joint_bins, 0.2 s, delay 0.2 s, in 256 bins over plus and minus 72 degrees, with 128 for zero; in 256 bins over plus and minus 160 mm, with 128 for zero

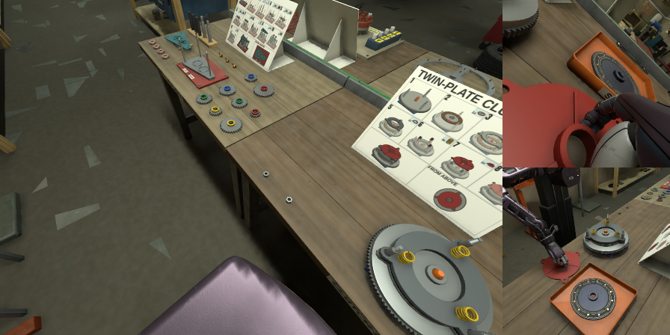R joints 89 94 -129 107 35 -24 60, 369 -435 869, 0 1 -100, 99 -14 0, 51, tips 13 5 104, 20 69 106, 5 68 105, -8 34 55, -18 33 50. Torso joints 721. Base. Head 50 55. Camera 96 52 1432, 37 44 -82, 77 -64 0

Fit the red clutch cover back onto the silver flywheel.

128 128 128 128 128 128 128 103 129 135 126 128 123 126 128 123 127 128 128 128 129 128 128 128 128 128 128 128 128
